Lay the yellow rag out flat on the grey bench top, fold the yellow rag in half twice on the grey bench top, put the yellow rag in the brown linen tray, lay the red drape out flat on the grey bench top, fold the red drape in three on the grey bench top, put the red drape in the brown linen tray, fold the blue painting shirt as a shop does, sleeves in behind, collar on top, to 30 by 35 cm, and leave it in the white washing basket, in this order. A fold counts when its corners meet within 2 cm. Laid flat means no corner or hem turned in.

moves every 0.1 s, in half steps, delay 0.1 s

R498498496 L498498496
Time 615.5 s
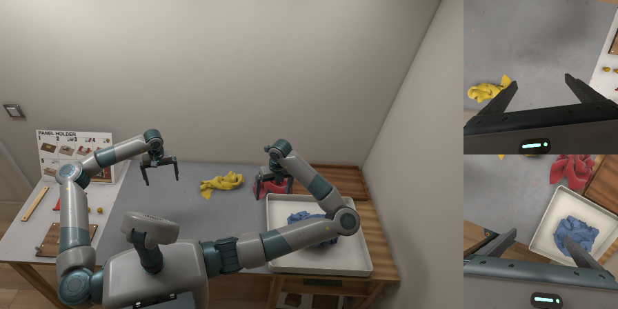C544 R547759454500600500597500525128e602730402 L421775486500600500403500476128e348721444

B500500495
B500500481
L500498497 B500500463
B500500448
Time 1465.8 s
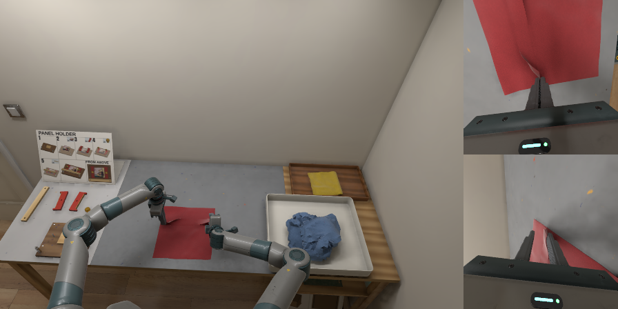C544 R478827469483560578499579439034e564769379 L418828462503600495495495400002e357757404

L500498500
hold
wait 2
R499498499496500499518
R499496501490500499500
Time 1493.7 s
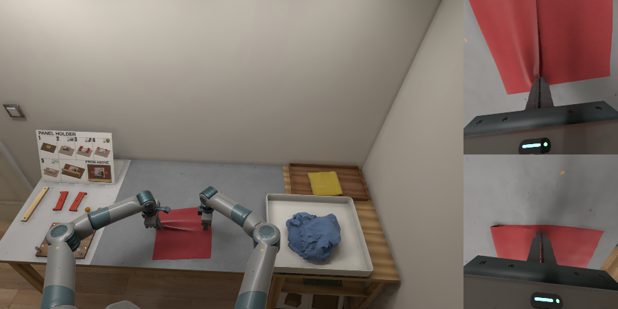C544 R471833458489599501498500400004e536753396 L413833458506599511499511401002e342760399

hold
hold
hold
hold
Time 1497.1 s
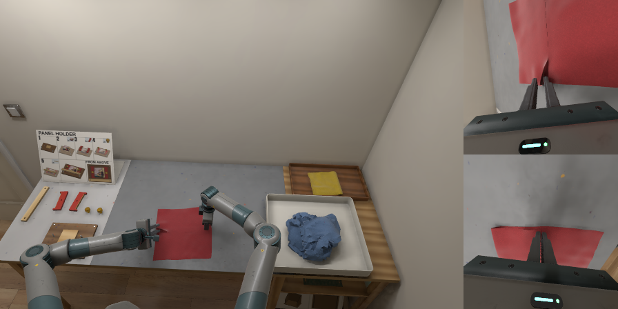C544 R472833458489599501497501400004e537753395 L411830456518573566510565425018e320772383

hold
hold
L500500494
L497500489
L495500482
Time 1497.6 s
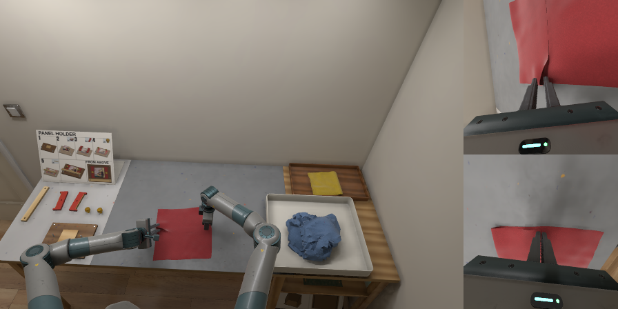C544 R472833458489599501497500400004e537753395 L411830456518573566510565425018e319772383

L493498475
L494498471
L496494469499500501500
L497490470496502502500e493486499
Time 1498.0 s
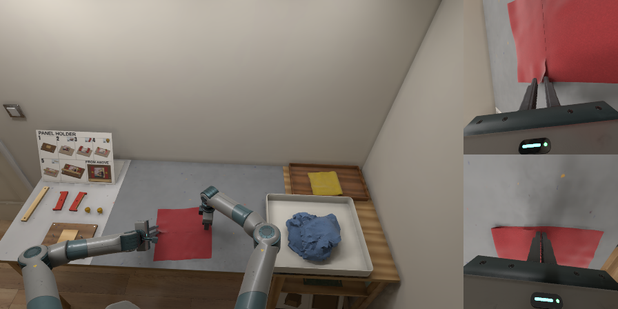C544 R472833458489599501497500400004e537753395 L410830453518573566510565425018e317773382

L497486470492502500500
L499484472486502501500
L500482473483502501500
L500478476482502502500
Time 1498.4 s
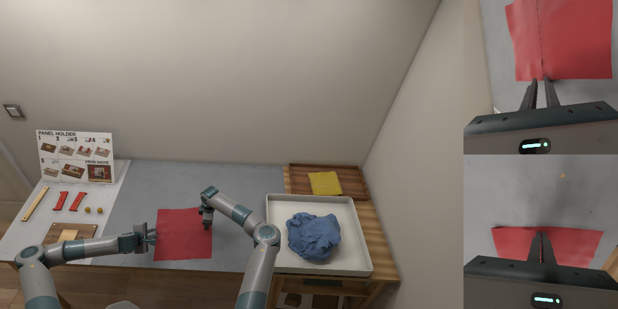C544 R472833458489599501497500400004e537753395 L409828449519576563509562422018e316770381

L500474479480502501500
L502476483483502501500
L501480487
hold
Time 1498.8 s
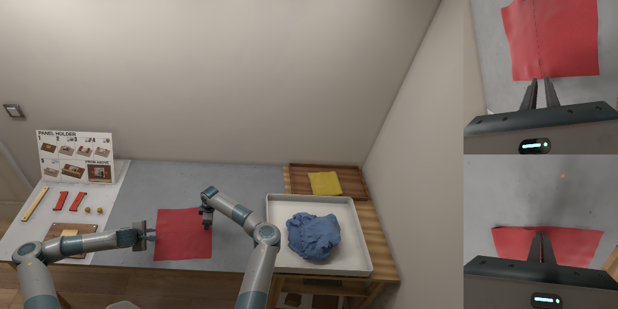C544 R472833458489599501497500400004e537753395 L409825445519582554508553416018e316765383

L501494496497500500500
hold
hold
hold
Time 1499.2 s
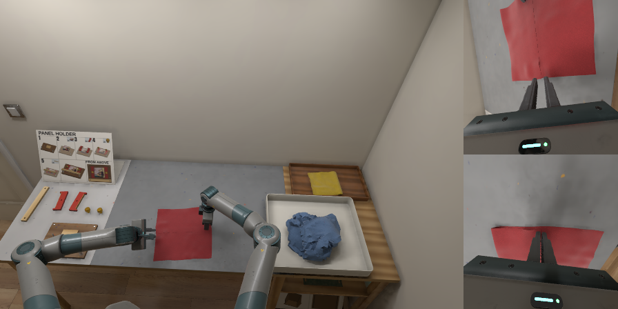C544 R472833458489599501497500400004e537753395 L409824445519583552507552415018e316764383

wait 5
R503496497 L507498493493500502489
R504490496 L511498485486500504500
R504478493 L519498474475500504500
R502468489 L525500461466500507500
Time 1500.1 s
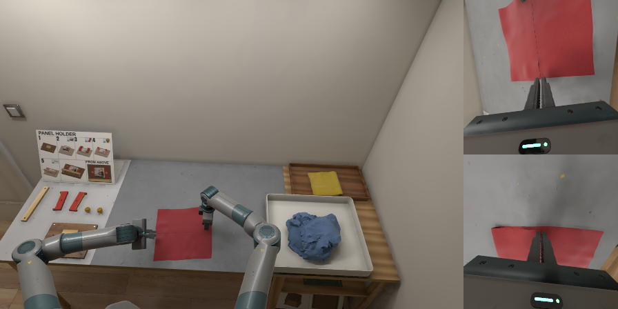C544 R473833458489599501497500400004e537752395 L410824443518586548507548413004e318763385

R502464483 L525502452459500509500
R503470476500498500500 L524502449457498509500
R505482459500496500500 L522504449458498508500
R504494439501494499500 L520504454461498508500e545484530
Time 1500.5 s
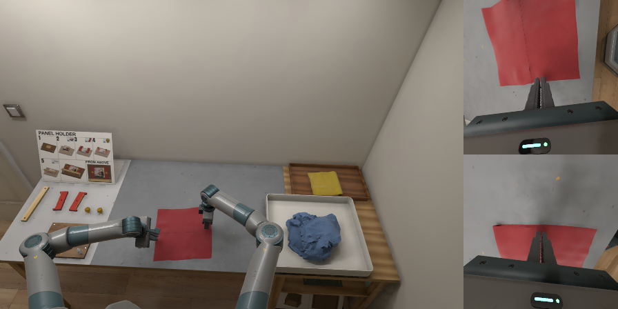C544 R473828456489599501498501400004e540750394 L414825436514595529506528404004e325760390

R505502423500494497500 L518506459466500507500
R504504415500492497500 L514508464472500507500
R503504411500492497500 L511510467476500505500
R500504411500492497500 L510510471479500505500
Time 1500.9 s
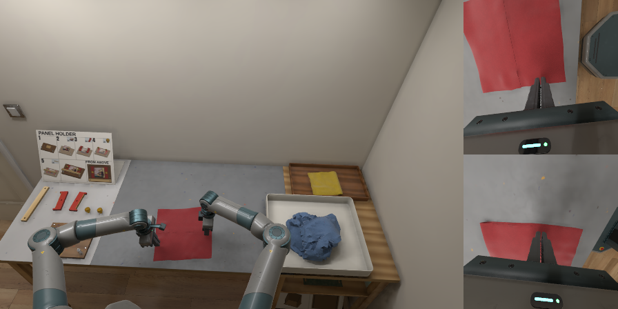C544 R474828444491600501502501400004e548749391 L417826430510599510505510401004e331758394

R502512421498494496500 L507520477482500505500
R501524433 L506530481486500504500
R502532459 L502534489
R502530480499498499500 L503528494496500502500
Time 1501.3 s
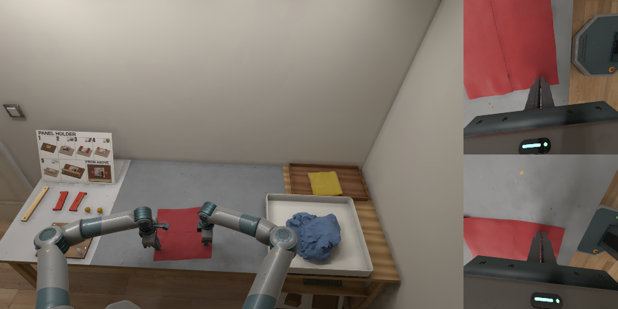C544 R474830432493600501505501400004e552750389 L418830427507600501506500400004e334760395

R500520494 L501516499
hold
hold
hold
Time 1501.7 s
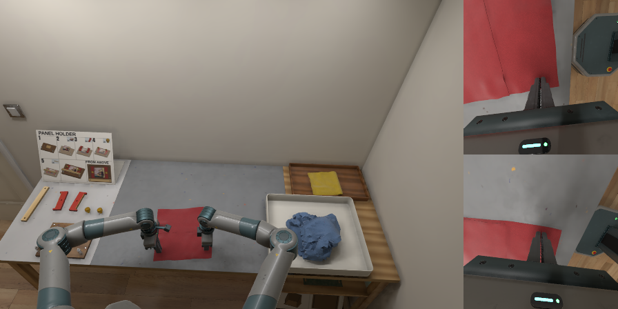C544 R474833431493600500505501400004e551751389 L418832426507600499505499400004e335761395

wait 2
L500500497
R501502499
L500502497
R501500499 L500504500
hold
